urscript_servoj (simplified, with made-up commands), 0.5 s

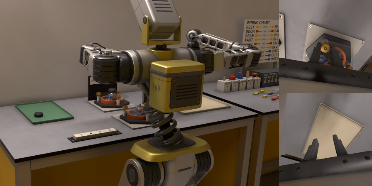R joints 84 90 -69 120 -82 104 -97, 319 -394 1022, 0 0 -100, 79 61 0, 40. L joints 90 -10 -95 87 90 -85 -168, 326 -139 920, 1 0 -100, -100 -8 -1, 24. Torso joints 402. Base. Camera -1112 825 1409, 82 -52 -25, -53 -85 4
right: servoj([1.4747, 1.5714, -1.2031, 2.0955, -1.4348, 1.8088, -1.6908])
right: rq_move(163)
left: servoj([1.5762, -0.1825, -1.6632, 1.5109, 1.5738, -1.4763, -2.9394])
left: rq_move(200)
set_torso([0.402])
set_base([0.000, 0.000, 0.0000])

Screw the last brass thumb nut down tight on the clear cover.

left: servoj([1.5743, -0.1829, -1.6614, 1.5100, 1.5719, -1.4791, -2.8360])
left: rq_move(165)
